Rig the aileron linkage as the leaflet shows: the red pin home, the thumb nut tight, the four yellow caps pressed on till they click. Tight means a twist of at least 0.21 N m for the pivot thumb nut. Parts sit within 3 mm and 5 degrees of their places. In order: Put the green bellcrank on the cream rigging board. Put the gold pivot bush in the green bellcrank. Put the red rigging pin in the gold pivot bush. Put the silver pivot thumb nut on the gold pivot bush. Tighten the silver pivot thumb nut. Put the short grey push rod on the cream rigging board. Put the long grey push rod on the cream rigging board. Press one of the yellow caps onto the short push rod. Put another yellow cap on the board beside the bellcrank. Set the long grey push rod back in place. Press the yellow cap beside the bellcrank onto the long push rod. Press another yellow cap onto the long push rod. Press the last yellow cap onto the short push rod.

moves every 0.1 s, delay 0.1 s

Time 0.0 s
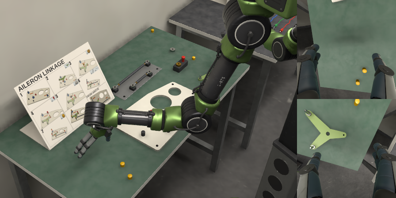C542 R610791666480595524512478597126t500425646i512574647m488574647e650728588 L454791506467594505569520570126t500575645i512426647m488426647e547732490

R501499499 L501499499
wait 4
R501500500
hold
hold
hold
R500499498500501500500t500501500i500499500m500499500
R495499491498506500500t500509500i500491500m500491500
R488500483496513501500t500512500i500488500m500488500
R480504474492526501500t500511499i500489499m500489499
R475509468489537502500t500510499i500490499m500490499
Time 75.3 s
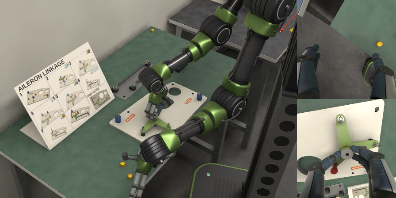C542 R515802562490599495421489440020t500481645i512518646m488518646e574714599 L496791461472594482507520598126t500575645i512426647m488426647e578732508

R501498498498575499500
R501498498498574500500
R500498498498574500500
R500498499498574500500
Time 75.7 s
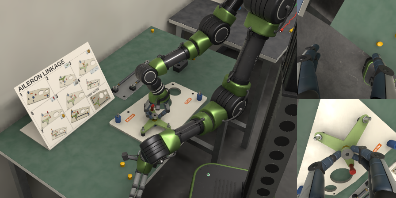C542 R515802561489599504403488522021t500480645i512518646m488518646e576718604 L497791461472594482507520598126t500575645i512426647m488426647e578732508

R499498499498575500500
R499498499498575500500
R499499500498575501500
R499498500498575501500
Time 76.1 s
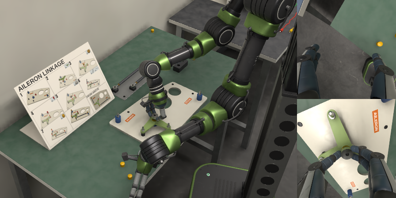C542 R515802561495599510446488583021t500480645i512518646m488518646e581722609 L496791461472594483507520598126t500575645i512426647m488426647e578732508

R499498501499575501500
R499499501499574501500
R499499502499571502500
R500498502499567502500
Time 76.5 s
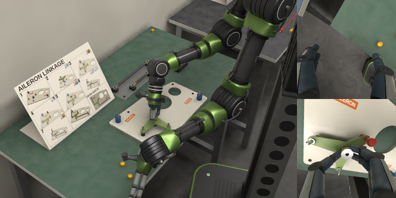C542 R515802561505599511530488595021t500480645i512518645m488518646e590727613 L496791460472594483507520598126t500575645i512426647m488426647e578732508

R500498501499550503500
R500498501499529502500
hold
hold
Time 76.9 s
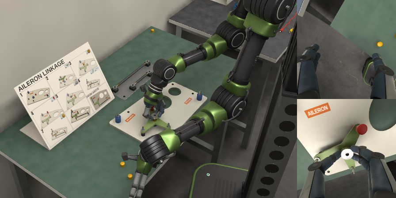C542 R514802561508599507575489565020t500480645i512518645m488518646e595729614 L496791461472594482507520598126t500575645i512426647m488426647e578732508

hold
hold
R501498501500496501500t500511496i500493498m500492497
R501498501500491501500t500503499i500498499m500498499
R501498501500481500500t500499500i500501500m500501500
